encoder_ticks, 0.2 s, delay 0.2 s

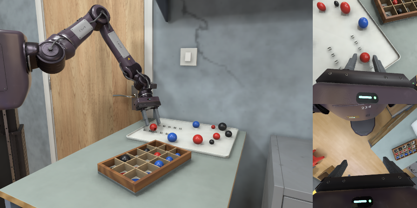R joints 158 11 -119 83 80 115 -43, 307 17 470, 0 0 -100, 0 100 0, 110. L joints 33 140 -108 111 16 29 -94, 154 622 48, 57 2 -82, 3 -100 0, 47. Torso joints 736. Base. Camera 1013 221 336, -88 43 -21, 44 90 1
3842,2171,694,2996,2958,3355,1564,110,2419,3640,817,3308,2231,2379,975,47,736,0,0,2048

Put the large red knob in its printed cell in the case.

3842,2171,694,2996,2959,3356,1564,110,2427,3619,804,3301,2236,2365,969,47,736,0,0,2048
